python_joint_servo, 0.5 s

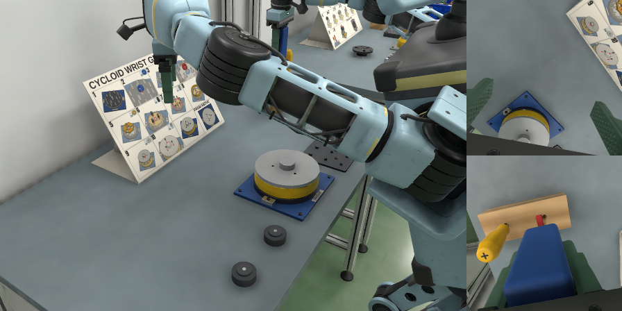R joints 125 35 -99 47 -81 97 11, 636 -384 237, 0 0 -100, -3 100 0, 42. L joints 132 19 -100 54 -72 99 71, 619 188 302, 0 0 -100, 60 -80 0, 110. Torso joints 452. Base. Camera 12 855 688, 46 -70 -54, -84 -54 0
right.servo_j([2.178, 0.611, -1.723, 0.827, -1.417, 1.689, 0.184])
right.gripper.move(0.042)
left.servo_j([2.309, 0.338, -1.753, 0.939, -1.252, 1.729, 1.237])
left.gripper.move(0.110)
torso.move(0.452)
base.move(0.000, 0.000, 0.000)

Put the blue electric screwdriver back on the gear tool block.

right.servo_j([2.160, 0.620, -1.723, 0.848, -1.421, 1.670, 0.195])
right.gripper.move(0.032)
left.servo_j([2.309, 0.339, -1.754, 0.940, -1.252, 1.729, 1.237])
